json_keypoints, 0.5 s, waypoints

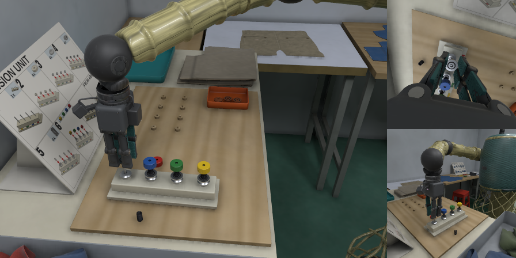R 791 353 911, 0 0 -100, 30 -95 0, 23. Base. Camera 374 843 1426, 36 -73 -58, -90 -44 0
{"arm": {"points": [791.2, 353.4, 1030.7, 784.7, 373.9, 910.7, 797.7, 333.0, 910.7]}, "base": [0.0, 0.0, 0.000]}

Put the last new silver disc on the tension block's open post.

{"arm": {"points": [790.9, 353.3, 1018.9, 785.1, 372.0, 899.0, 797.0, 335.0, 898.9]}, "base": [-0.3, 0.0, 0.000]}
